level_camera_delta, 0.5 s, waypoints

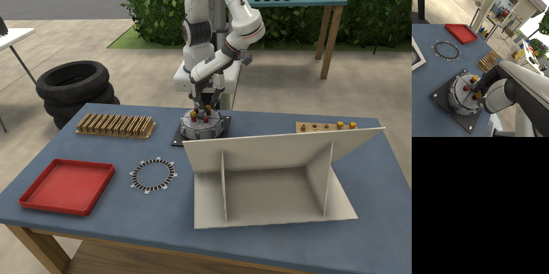R -28 534 819, -1 100 -1, -100 -1 -1, 5, tips 11 53 175, 34 79 177, 8 80 177, -14 61 79, -31 59 72. Base. Camera 636, -4 64 77, 100 7 0

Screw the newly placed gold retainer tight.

R500500499500526500495t524529489i496488496m500488494r500500500l501499500 B500501500
